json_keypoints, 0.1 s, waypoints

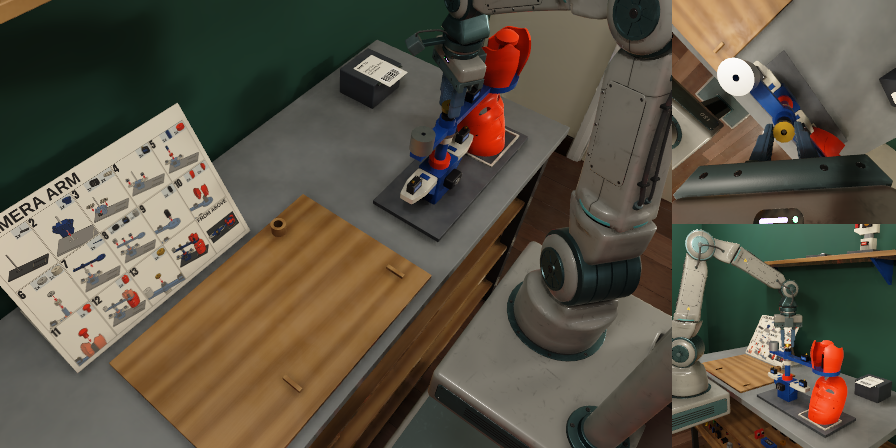R 413 -179 252, 0 0 -100, 84 -55 0, 28. Base. Camera 50 613 946, 39 -49 -78, -78 -63 0
{"arm": {"points": [413.5, -179.4, 372.1, 392.8, -166.0, 252.2, 433.2, -192.5, 252.0]}, "base": [0.0, 0.0, 0.000]}

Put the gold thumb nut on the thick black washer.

{"arm": {"points": [413.3, -179.5, 370.0, 410.1, -169.0, 250.1, 415.0, -188.5, 249.9]}, "base": [-0.1, -0.1, 0.000]}
